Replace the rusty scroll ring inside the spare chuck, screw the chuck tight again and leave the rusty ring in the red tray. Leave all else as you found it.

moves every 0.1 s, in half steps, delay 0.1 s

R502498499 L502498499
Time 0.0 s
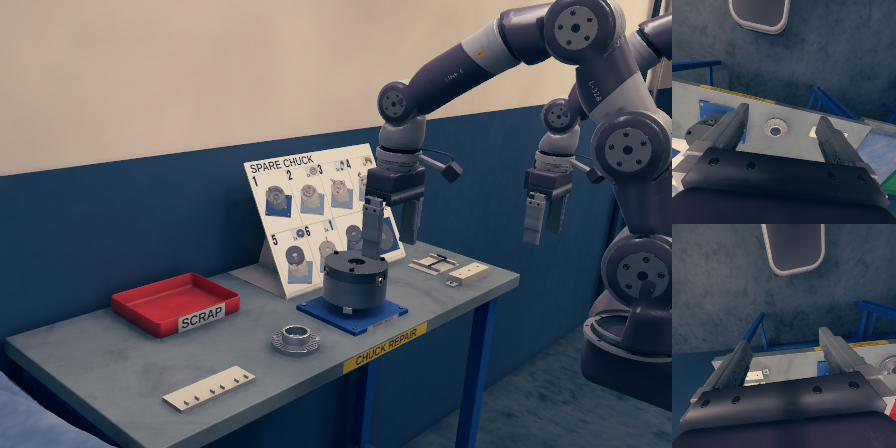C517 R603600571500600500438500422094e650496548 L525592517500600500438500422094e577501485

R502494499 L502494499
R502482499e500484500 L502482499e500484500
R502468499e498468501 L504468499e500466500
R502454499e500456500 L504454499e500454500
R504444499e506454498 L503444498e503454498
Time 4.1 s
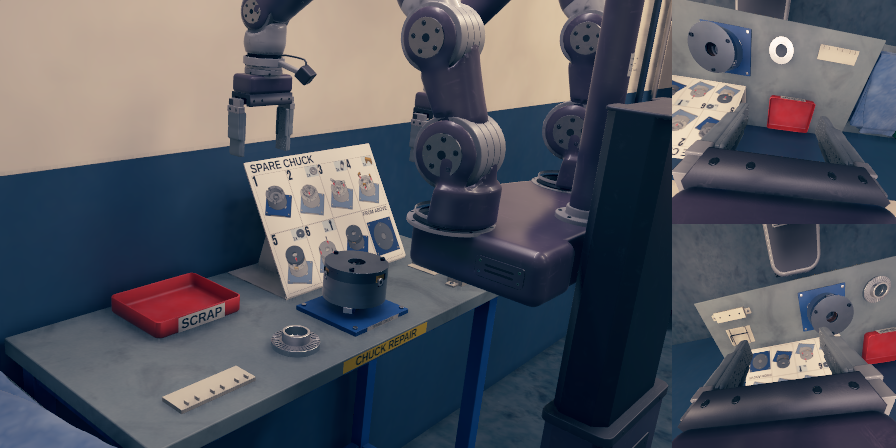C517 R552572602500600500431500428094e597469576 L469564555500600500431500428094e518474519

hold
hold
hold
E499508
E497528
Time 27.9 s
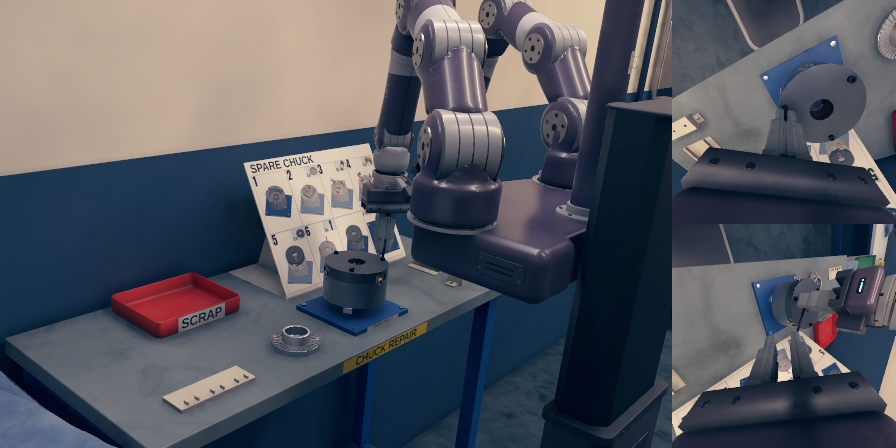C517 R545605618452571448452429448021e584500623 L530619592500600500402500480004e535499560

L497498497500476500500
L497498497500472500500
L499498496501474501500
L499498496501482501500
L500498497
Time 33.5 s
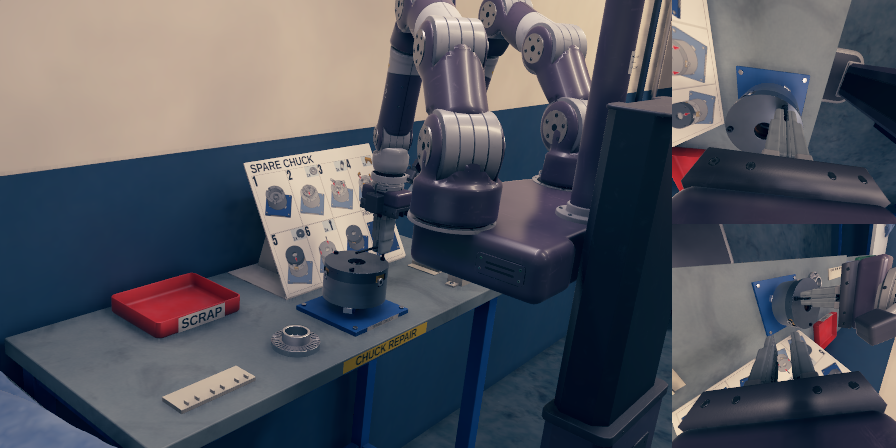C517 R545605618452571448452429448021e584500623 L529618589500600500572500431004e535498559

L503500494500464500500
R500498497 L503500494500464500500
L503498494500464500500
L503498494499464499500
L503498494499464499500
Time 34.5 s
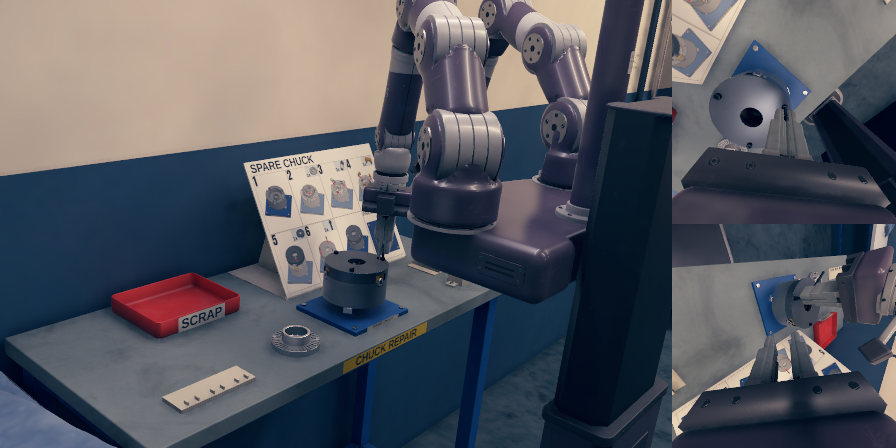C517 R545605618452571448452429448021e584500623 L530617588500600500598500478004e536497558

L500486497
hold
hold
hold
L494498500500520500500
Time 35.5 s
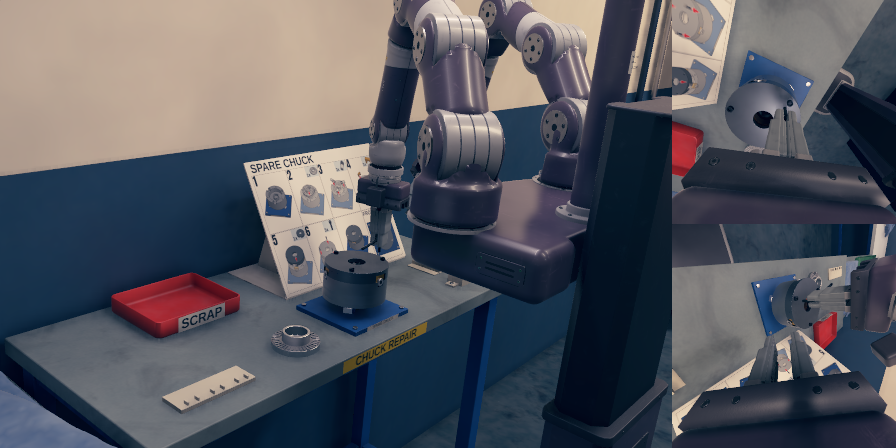C517 R545605618452571448452429448021e584500623 L527615589500600500585500447004e534496557

L479492504500566500500
L477494505501570501500
L477494505501572501500
L479494506500574500500
L480496505500576500500
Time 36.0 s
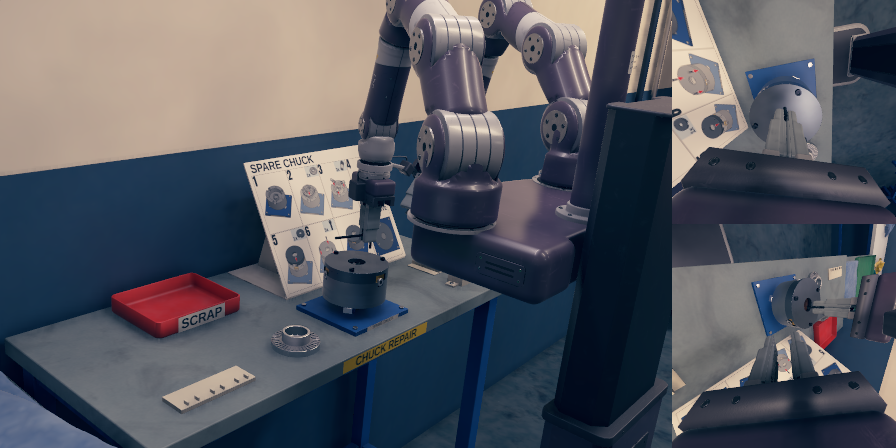C517 R545605618452571448452429448021e584500623 L522613591500600500539500408004e531496557

L481496507500576500500
L481496507500576500500
L481496507500578500500
L481498507500578500500
L483498505500578500500
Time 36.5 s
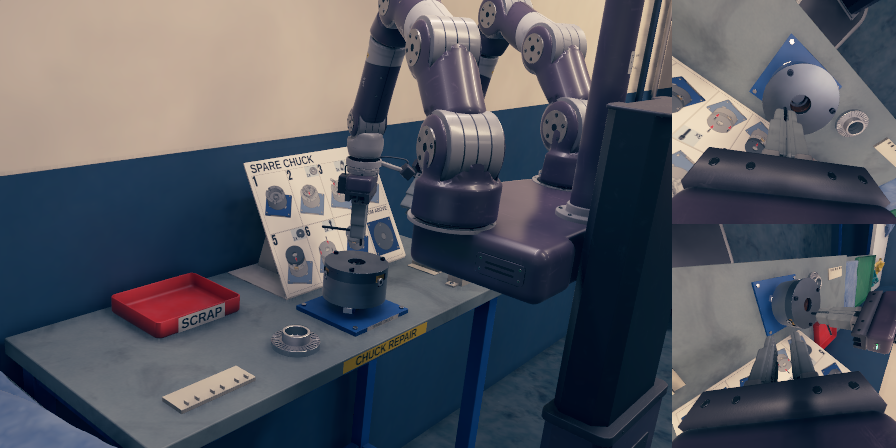C517 R545605618452571448452429448021e584500623 L517613593500600500471500404004e528497557

L483498505500576500500
L484500504501574501500
L484500504501574501500
L486500505500572500500
L487500504500568500500
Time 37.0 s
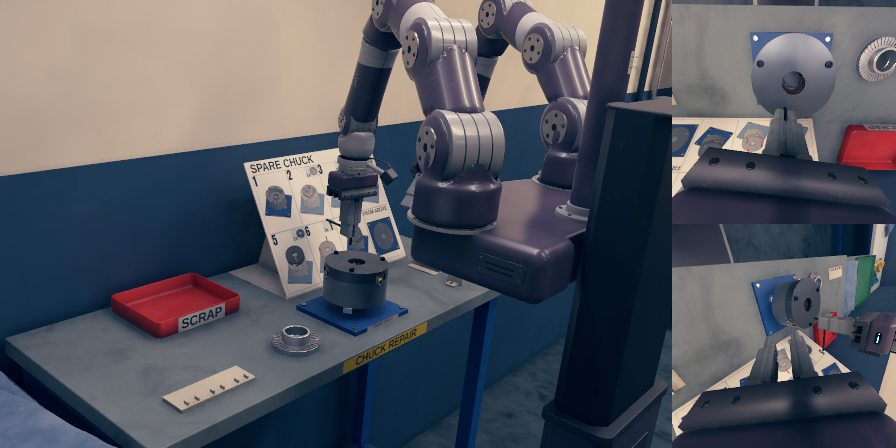C517 R545605618452571448452429448021e584500623 L512613595500600500417500444004e525498557

L489500503500564500500
L487500501501562501500
L487502501501558501500
L489502500500554500500
L492502500500548500500
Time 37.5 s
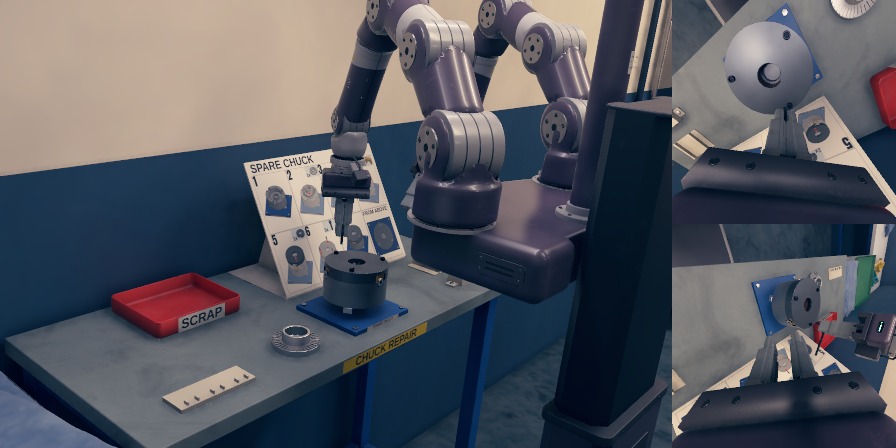C517 R545605618452571448452429448021e584500623 L509614597500600500400500499004e523500558

L496504498500530500500
L499508499
L500510497
L500512497
L500508497
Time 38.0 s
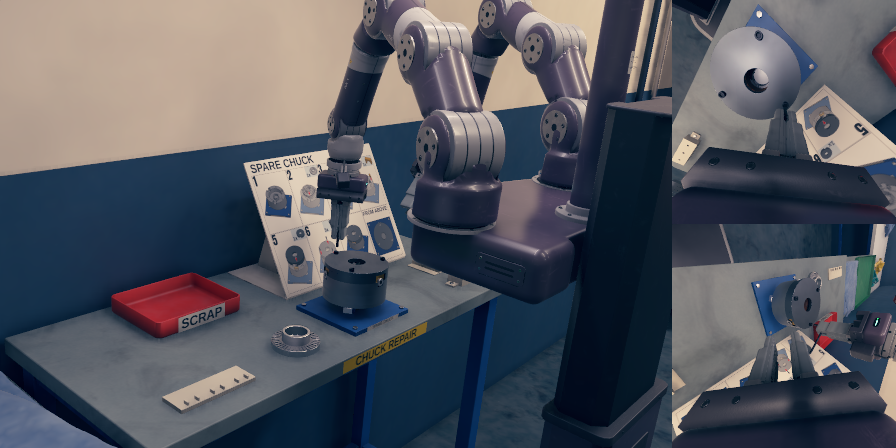C517 R545605618452571448452429448021e584500623 L508616597500600500402500522004e522502559

L500504497
hold
hold
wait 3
L500500497
L497502497
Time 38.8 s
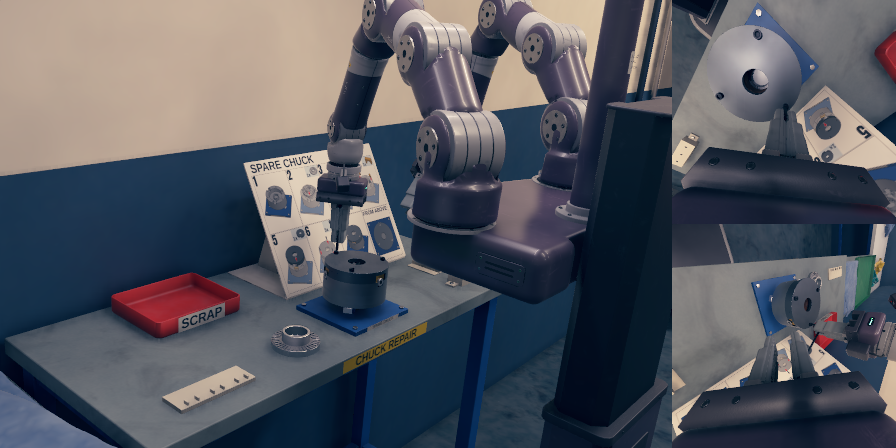C517 R545605618452571448452429448021e584500623 L508617597500600500402500521004e522503560

L497502497
L499504499
L501504499
L500504497
L500502497
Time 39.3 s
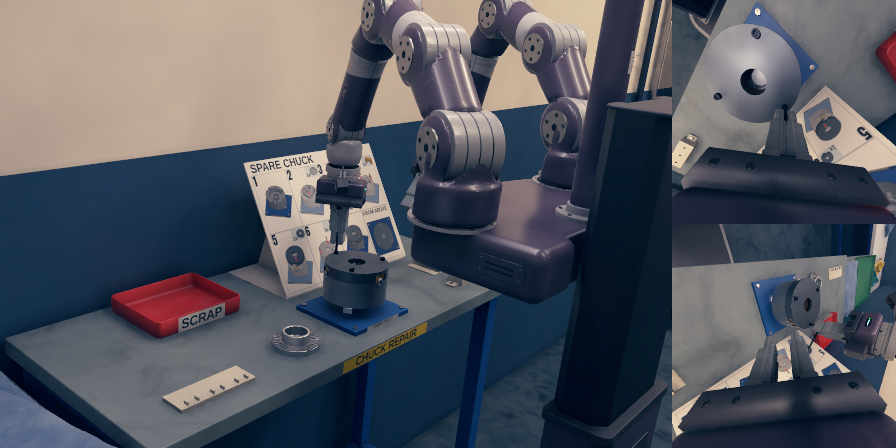C517 R545605618452571448452429448021e584500623 L507618597500600500402500521004e522504560

hold
hold
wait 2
L500500497500492500500
L499498499500484500500
L499498499500480500500
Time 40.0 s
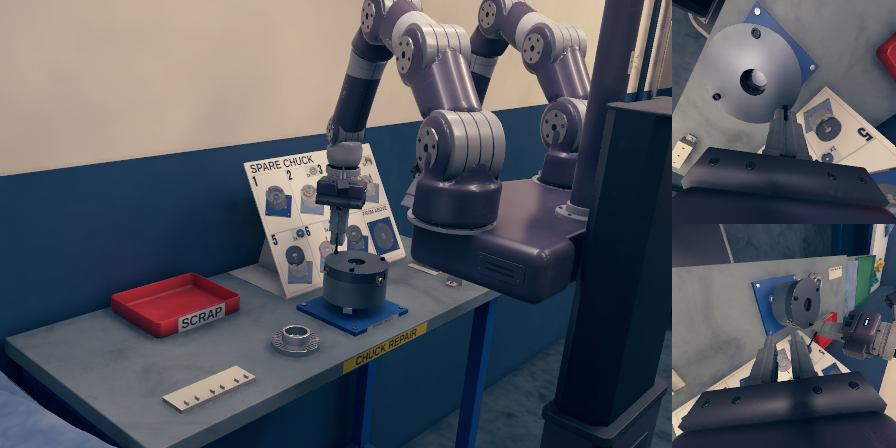C517 R545605618452571448452429448021e584500623 L507619597500600500402500520004e522504560

L499498499501482501500
L499498499501490501500
hold
L499498499501498499500
hold
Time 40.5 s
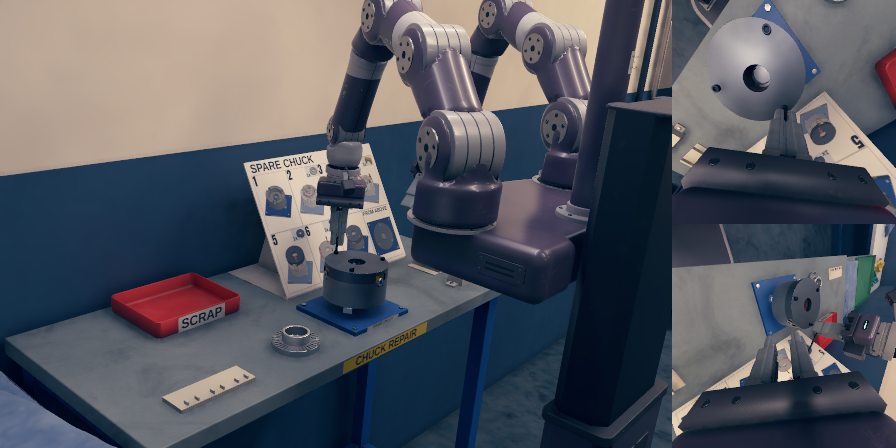C517 R545605618452571448452429448021e584500623 L507619597500600500400500508004e522504560

hold
L499498499500484500500
L497500497500470500500
L497500497500462500500
L499500496501462501500
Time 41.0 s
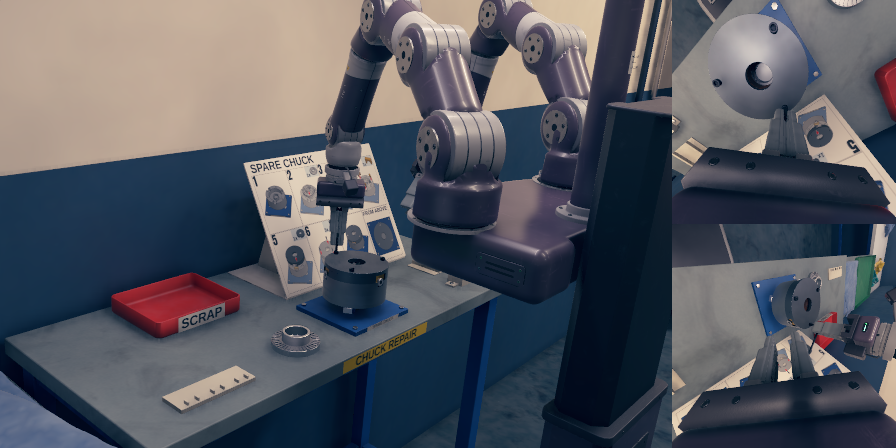C517 R545605618452571448452429448021e584500623 L507619597500600500400500497004e521504560

L499500496501462501500
L499500496500464500500
L499500496499464499500
L499500496500462500500
L499500496500462500500
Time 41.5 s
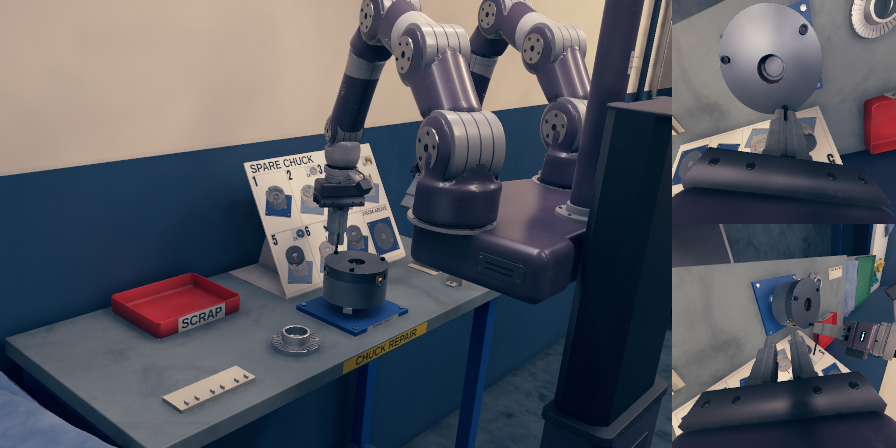C517 R545605618452571448452429448021e584500623 L506619597500600500407500464004e521504560

L499500496500462500500
L499500496500462500500
L499500496500464500500
L500500494500464500500
L500500494500462500500
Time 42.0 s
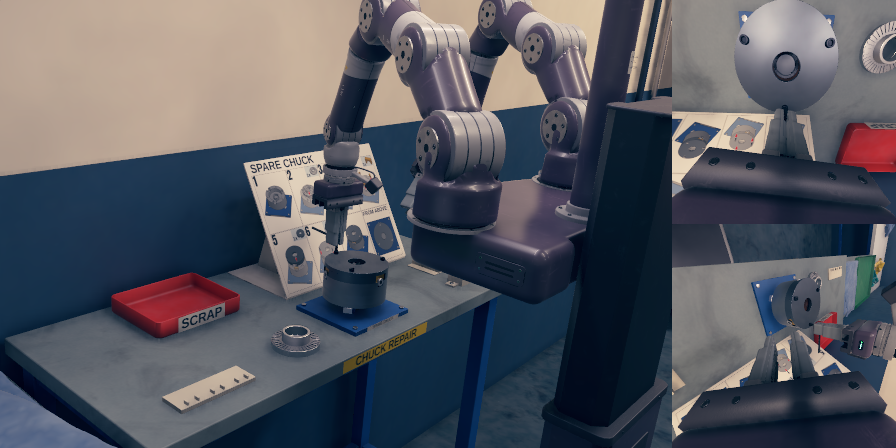C517 R545605618452571448452429448021e584500623 L506619597500600500424500435004e521504560

L500500494500462500500
L500500494500464500500
L500498494500464500500
L500498494500462500500
L500498494500462500500
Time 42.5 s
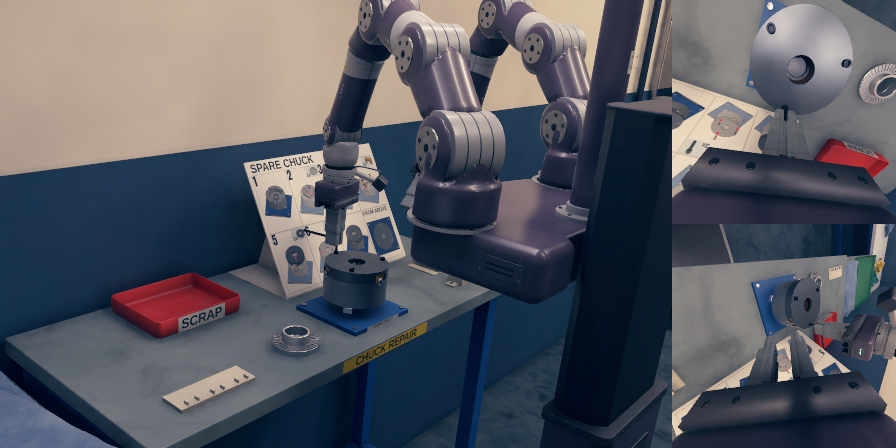C517 R545605618452571448452429448021e584500623 L505619596500600500450500413004e521504559

L500498494500464500500
L500500494500464500500
L500500494500462500500
L500500494500462500500
L500498494500462500500
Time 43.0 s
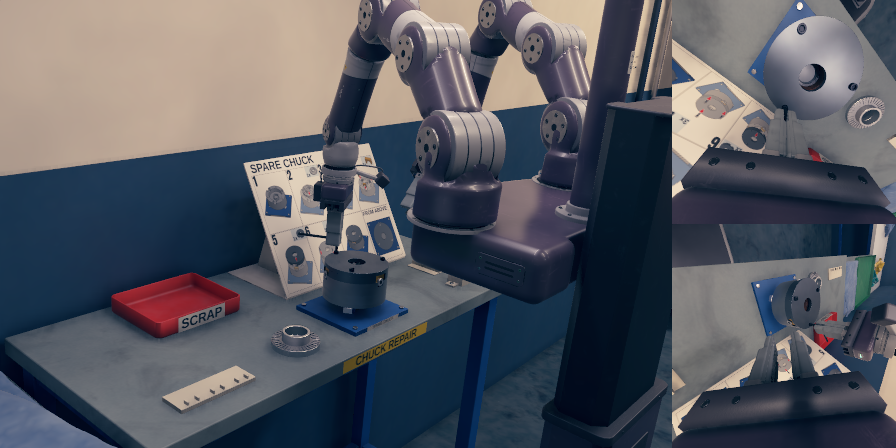C517 R545605618452571448452429448021e584500623 L505619596500600500483500402004e521504559

L502498496500464500500
L502498496500464500500
L500498494501464499500
L500500494501462499500
L500500494500462500500
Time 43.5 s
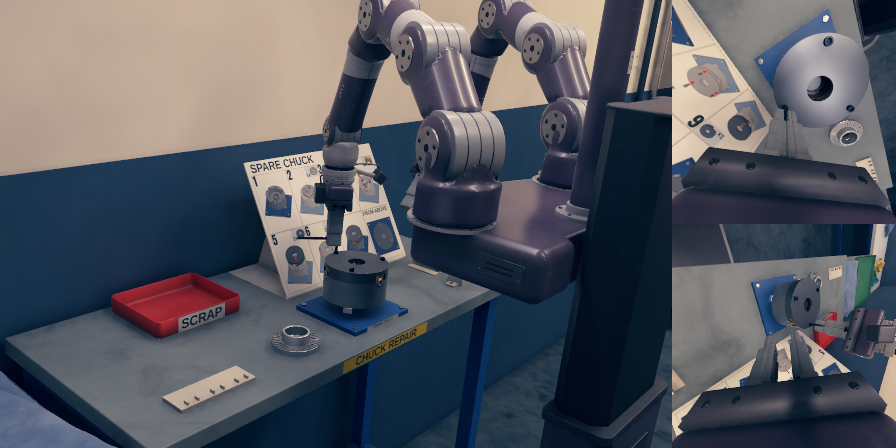C517 R545605618452571448452429448021e584500623 L505618595500600500516500401004e520503559

L500500494499462501500
L500498494500464500500
L503498494500464500500
L503498494500462500500
L503498494500462500500
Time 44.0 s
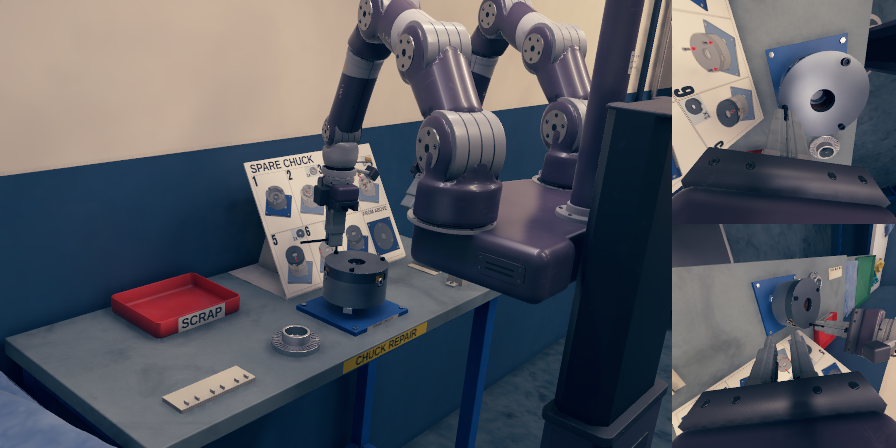C517 R545605618452571448452429448021e584500623 L505618594500600500548500412004e520503558

L503498494500464500500
L503498494500464500500
L502498496500462500500
L503498497500462500500
L503498497500464500500
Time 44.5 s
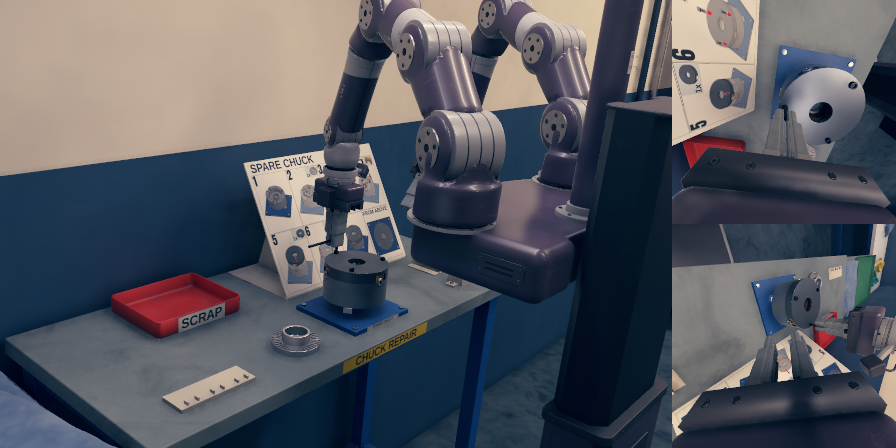C517 R545605618452571448452429448021e584500623 L506618594500600500575500434004e521503558

L503500497501464499500
L503500497501462499500
L503500497500462500500
L503500497500464500500
L503498497500466500500
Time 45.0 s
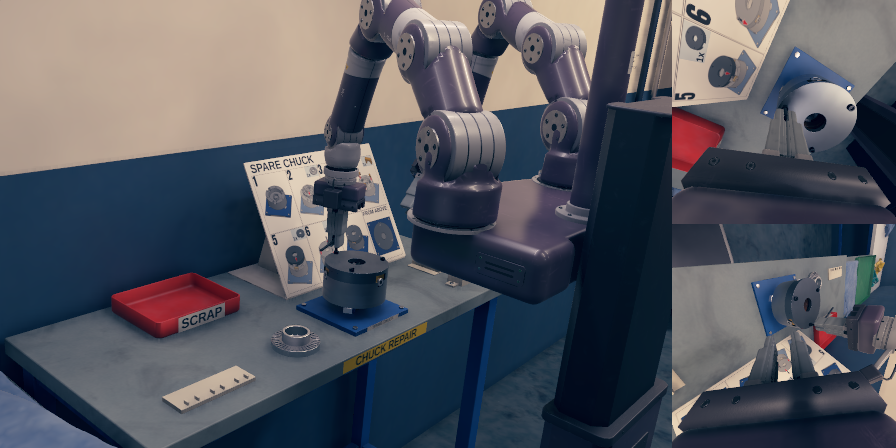C517 R545605618452571448452429448021e584500623 L506618594500600500593500463004e521503558

L503496497500478500500
L500492497
L500484497
L500480497
L502486496
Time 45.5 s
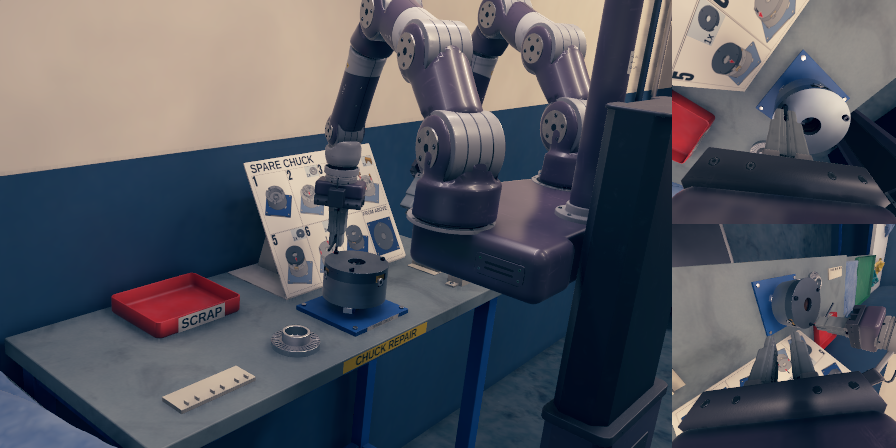C517 R545605618452571448452429448021e584500623 L507617594500600500598500479004e521502558

hold
hold
hold
L500496494500518500500
L500494489500540500500
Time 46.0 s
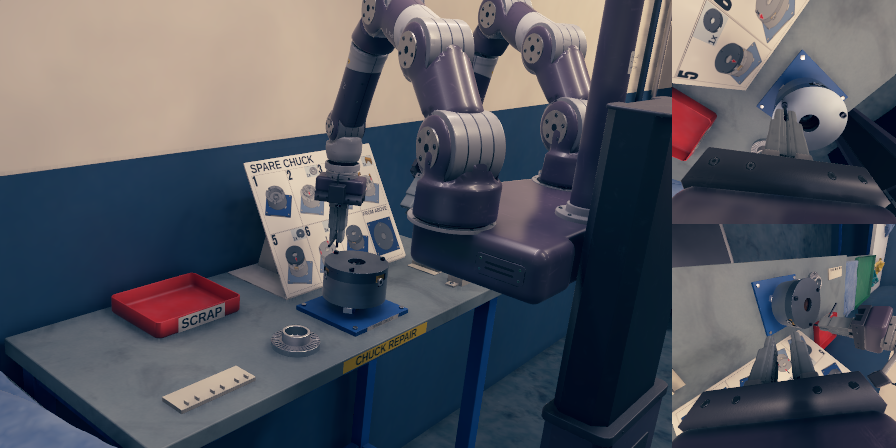C517 R545605618452571448452429448021e584500623 L507616594500600500598500478004e522501557

L502494484500552500500
L503494483500556500500
L503494483501560499500
L502494482500562500500
L502494482500566500500
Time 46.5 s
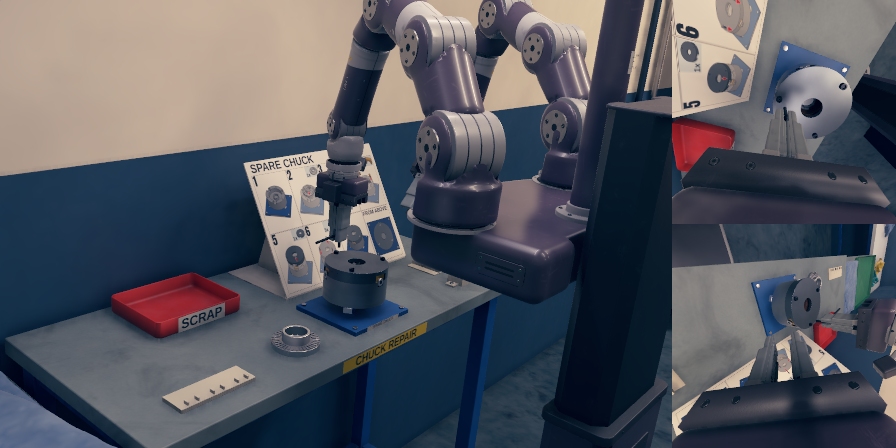C517 R545605618452571448452429448021e584500623 L507614591500600500579500438004e522499555

L503494483500570500500
L503494483500572500500
L503494483500574500500
Re501500499 L505494485500576500500e499490501
L506496483499576499500
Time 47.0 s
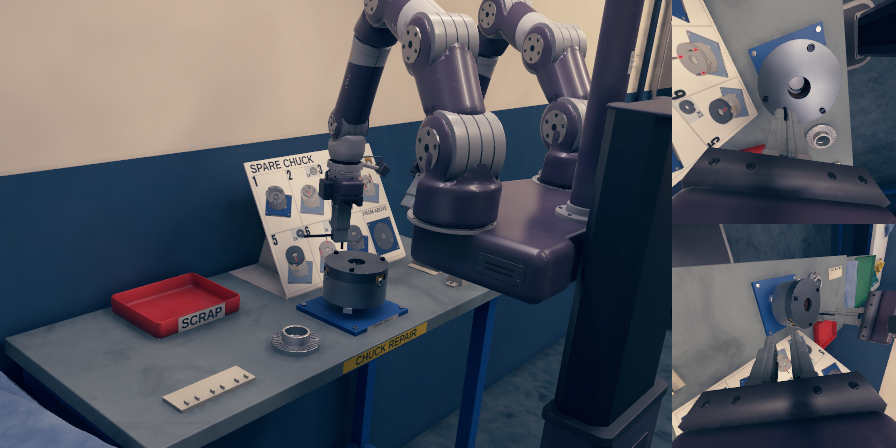C517 R545605618452571448452429448021e584500623 L508613587500600501527501404004e522496553

L508496482499576499500
L507498485500578500500
L507498485501578501500
L509498483500578500500
L510500482499576501500
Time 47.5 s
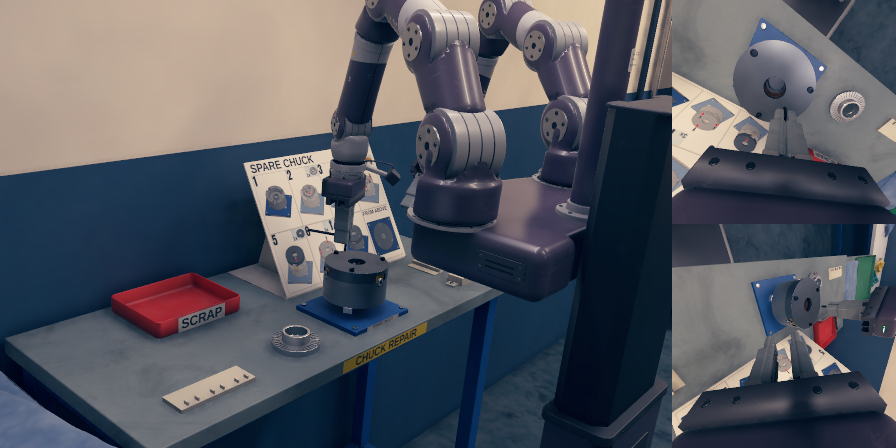C517 R545605618452571448452429448021e584500623 L509613583500600501458500409004e523494552

L510500482499574501500
L509500480500572500500
L509500480500572500500
L510502482500568500500
L512502483500566500500
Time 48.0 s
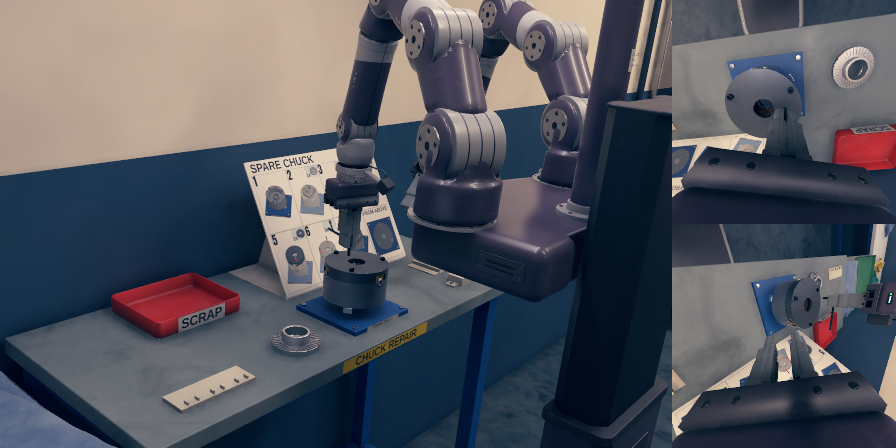C517 R545605618452571448452429448021e584500623 L512613579500600500411500455004e524493551

L510502482500562500500
L509500483500558500500
L507500485500554500500
L506502486500546500500
L505506490500528500500
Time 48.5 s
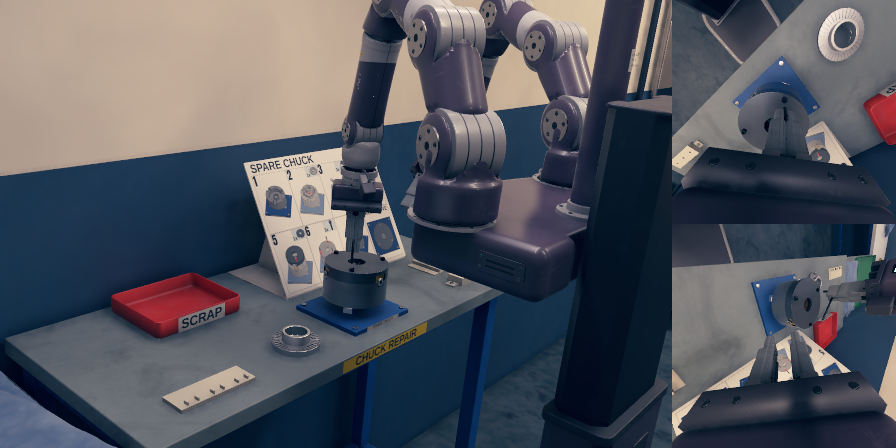C517 R545605618452571448452429448021e584500623 L514614575500600500400500509004e525492550

L503510494
L501510499500502500500
L500510497
L500506497
L500504497
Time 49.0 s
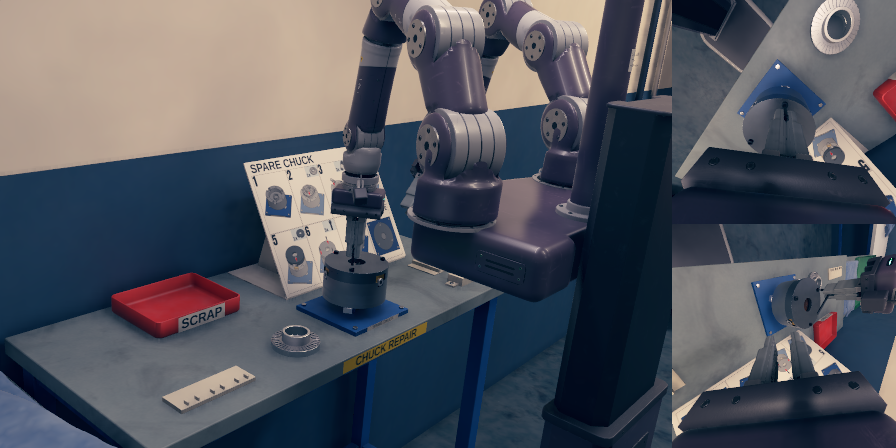C517 R545605618452571448452429448021e584500623 L515617574500600500402500522004e524494551

hold
hold
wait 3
L500500497
L499502496
L500502497
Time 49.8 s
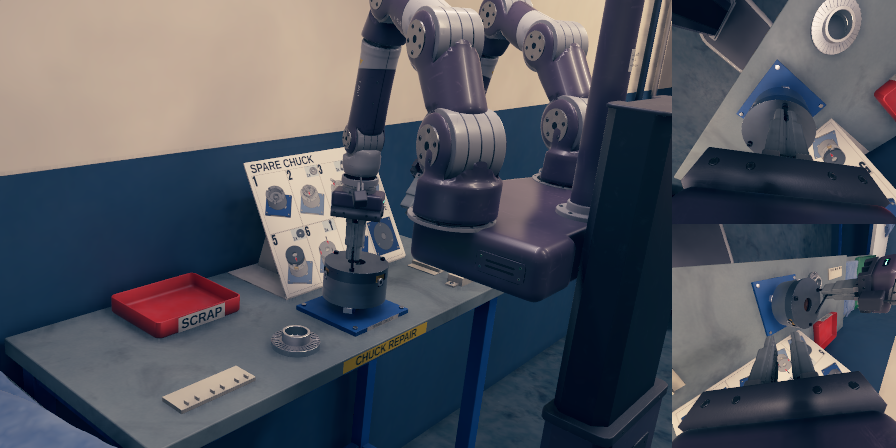C517 R545605618452571448452429448021e584500623 L515617574500600500402500521004e524495552

L500502497
L500504497
L500506497
hold
hold
